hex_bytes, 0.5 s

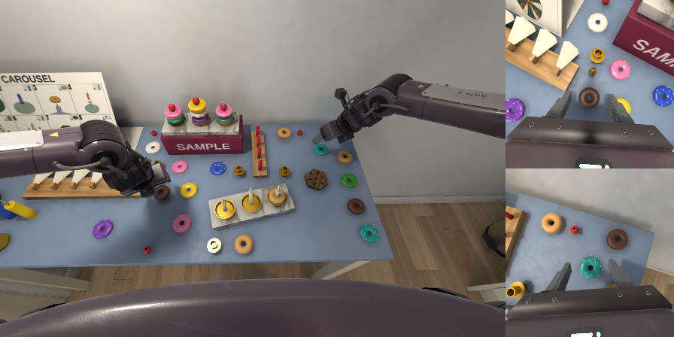R 250 562 504, -17 91 38, 91 0 41, 70. L -290 558 319, -17 91 38, 91 0 41, 68. Base. Head -2 56. Camera 627, 0 83 55, 100 0 0

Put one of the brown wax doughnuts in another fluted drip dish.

8008008008008008005D47CA80788E800800800611800800800800800
